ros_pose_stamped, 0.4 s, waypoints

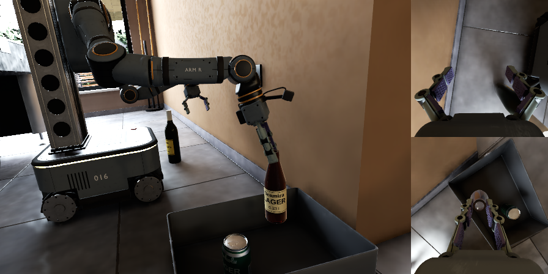R 479 -606 280, 25 -19 -95, -62 -79 -1, 27. L 490 125 291, 9 -49 -87, -99 -17 0, 106. Camera 145 -1145 508, 27 93 -26, 95 -30 -9
right_pose: {position: {x: 0.4793, y: -0.6061, z: 0.2799}, orientation: {x: 0.933, y: -0.322, z: 0.154, w: 0.050}}
right_gripper: {position: 0.0274}
left_pose: {position: {x: 0.4904, y: 0.1246, z: 0.2911}, orientation: {x: 0.740, y: -0.621, z: 0.198, w: 0.166}}
left_gripper: {position: 0.1060}

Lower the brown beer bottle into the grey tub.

right_pose: {position: {x: 0.4775, y: -0.6101, z: 0.2071}, orientation: {x: 0.933, y: -0.321, z: 0.155, w: 0.053}}
right_gripper: {position: 0.0124}
left_pose: {position: {x: 0.4904, y: 0.1246, z: 0.2911}, orientation: {x: 0.739, y: -0.621, z: 0.198, w: 0.167}}
